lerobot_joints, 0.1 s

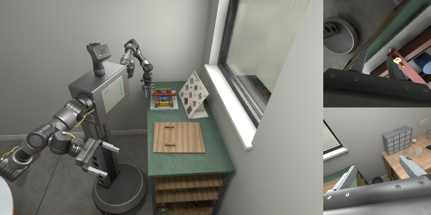R joints -28 79 75 133 -65 -5 -65, 460 -474 556, 93 21 -31, 21 -98 -1, 110. L joints 74 120 -127 121 -39 -16 49, 62 585 98, 1 0 -100, 53 85 0, 51. Torso joints 926. Base. Camera 853 -840 1229, -33 71 -62, 91 42 0
{"right_j1.pos": -27.8, "right_j2.pos": 79.1, "right_j3.pos": 74.7, "right_j4.pos": 133.3, "right_j5.pos": -64.8, "right_j6.pos": -4.6, "right_j7.pos": -64.7, "right_grip.pos": 100, "left_j1.pos": 73.6, "left_j2.pos": 119.6, "left_j3.pos": -127.1, "left_j4.pos": 120.5, "left_j5.pos": -39.4, "left_j6.pos": -15.5, "left_j7.pos": 48.8, "left_grip.pos": 46, "t1.pos": 926.3, "forward.pos": 0.0, "left.pos": 0.0, "turn_left.pos": 0.0}

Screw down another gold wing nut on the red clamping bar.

{"right_j1.pos": -27.9, "right_j2.pos": 79.2, "right_j3.pos": 74.6, "right_j4.pos": 133.5, "right_j5.pos": -64.7, "right_j6.pos": -4.8, "right_j7.pos": -64.5, "right_grip.pos": 100, "left_j1.pos": 72.8, "left_j2.pos": 121.2, "left_j3.pos": -127.2, "left_j4.pos": 116.4, "left_j5.pos": -38.2, "left_j6.pos": -11.7, "left_j7.pos": 44.6, "left_grip.pos": 46, "t1.pos": 926.4, "forward.pos": 0.0, "left.pos": 0.0, "turn_left.pos": 0.0}
